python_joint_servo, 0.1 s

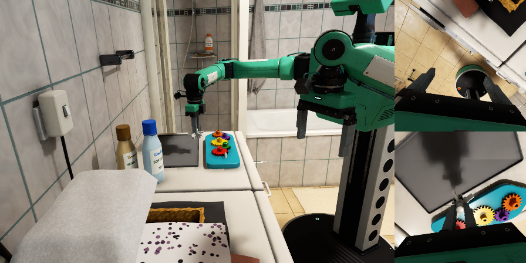R joints 86 54 -86 96 -93 91 -91, 616 -330 116, 0 0 -100, -74 -68 0, 17. L joints 87 50 -63 97 -89 114 -133, 592 313 276, 0 0 -100, 0 -100 0, 110. Torso joints 600. Camera 1095 729 533, -39 -85 -35, -90 43 -4
right.servo_j([1.500, 0.938, -1.507, 1.669, -1.618, 1.580, -1.586])
right.gripper.move(0.017)
left.servo_j([1.514, 0.871, -1.104, 1.691, -1.558, 1.994, -2.327])
left.gripper.move(0.110)
torso.move(0.600)

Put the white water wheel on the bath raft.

right.servo_j([1.508, 0.878, -1.523, 1.754, -1.612, 1.575, -1.366])
right.gripper.move(0.000)
left.servo_j([1.510, 0.868, -1.097, 1.689, -1.561, 1.999, -2.328])
torso.move(0.599)
